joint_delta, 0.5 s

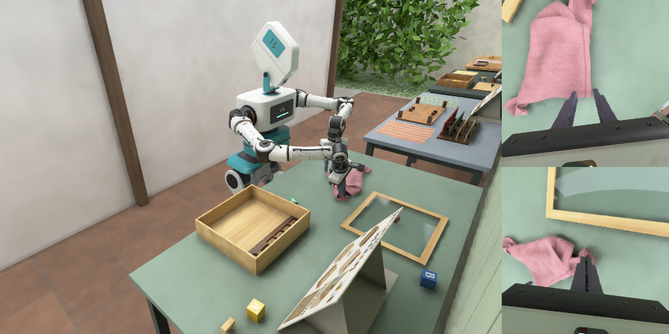R joints 80 26 -75 61 94 -84 31, 595 -128 37, -1 35 -94, 2 -94 -35, 3. L joints 89 18 -88 93 89 -91 34, 445 33 44, 0 0 -100, -66 -76 0, 40. Torso joints 278. Base. Camera 1051 -1226 801, -60 64 -48, 74 67 -3

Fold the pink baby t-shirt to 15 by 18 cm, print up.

R500500500500500500500499 L474506485506474522501500 B500500500
